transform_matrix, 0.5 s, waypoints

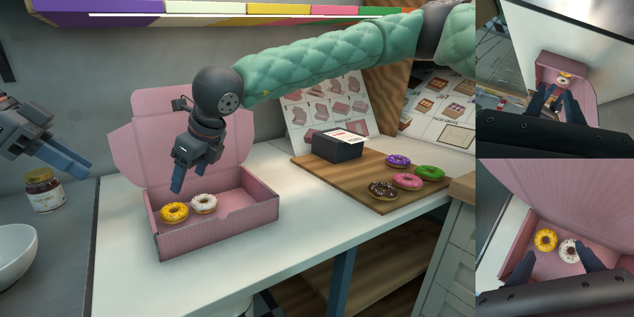R 712 16 101, 38 22 -90, 51 -86 0, 73. L 705 199 183, -14 -63 -76, 99 -10 -10, 33. Base. Camera 246 170 354, 78 -47 -40, -53 -85 -4
right matrix: 0.776 0.505 0.377 0.712 0.454 -0.863 0.221 0.016 0.437 -0.001 -0.899 0.101; gripper: 0.073
left matrix: 0.013 0.989 -0.145 0.705 0.768 -0.103 -0.633 0.199 -0.641 -0.103 -0.761 0.183; gripper: 0.033
base: 0.000 0.000 0.000

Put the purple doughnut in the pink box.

right matrix: 0.864 0.279 0.420 0.687 0.251 -0.960 0.123 -0.088 0.437 -0.001 -0.899 0.103; gripper: 0.077
left matrix: 0.013 0.989 -0.144 0.704 0.769 -0.102 -0.631 0.198 -0.639 -0.103 -0.762 0.184
